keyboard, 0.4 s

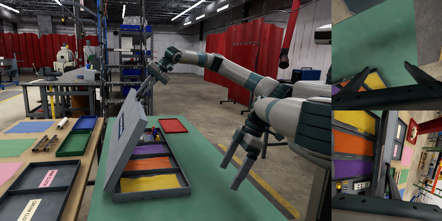R -128 190 1097, -64 75 -13, -74 -66 -14, 12. L 228 397 686, -37 93 0, -2 -1 -100, 128. Base. Camera 537, 0 24 97, 100 -2 0

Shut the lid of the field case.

R> d41 f23 w8 j1 x3 L> x1
